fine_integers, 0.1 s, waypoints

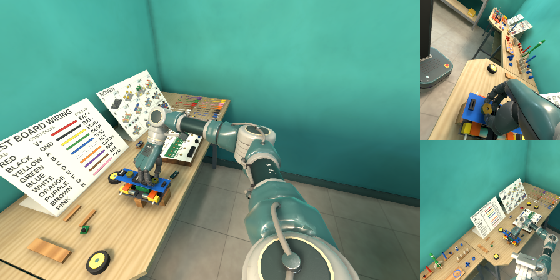R 531 -312 874, -1 0 -100, -10 99 0, 13, tips 10 34 123, 23 65 125, 4 59 123, -10 43 56, -22 42 51. Base. Head -53 37. Camera 107 -75 1383, 48 -64 -60, -80 -60 0
53137,-31247,87445,1631,-31320,66,1291,998,3403,12269,2346,6473,12532,359,5915,12344,-991,4275,5574,-2171,4158,5086,0,0,0,-9312,6378

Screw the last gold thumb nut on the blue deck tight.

52996,-31355,87448,1161,-31312,30,0,2757,6821,10551,2001,4188,11592,522,4547,11624,-1002,4297,5538,-2135,4157,5090,28,-3,7,-9284,6386
